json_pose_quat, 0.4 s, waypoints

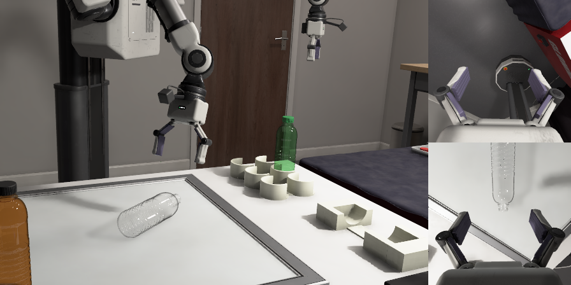R 542 -602 133, -5 -35 -94, -99 14 0, 96. L 680 247 296, 0 0 -100, 0 -100 0, 96. Camera 969 -1560 444, -33 91 -25, 94 35 4
{"right": {"position": [0.542, -0.602, 0.133], "rotation": [0.135, 0.647, -0.741, 0.118], "gripper": 0.096}, "left": {"position": [0.680, 0.247, 0.296], "rotation": [0.000, 1.000, -0.001, 0.000], "gripper": 0.096}}

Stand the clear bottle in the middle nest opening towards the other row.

{"right": {"position": [0.525, -0.644, 0.104], "rotation": [0.134, 0.639, -0.749, 0.115]}}
